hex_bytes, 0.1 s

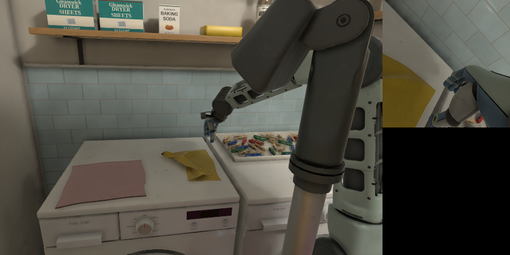R 89 348 946, -1 100 8, -25 -8 96, 55, tips 13 6 105, 18 74 106, 4 73 105, -11 74 102, -23 75 92. Camera 1294, 1 31 95, 100 -3 0

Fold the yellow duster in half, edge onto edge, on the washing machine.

8267067DA8238027C14ED800800800800800800800800800800800800800800800
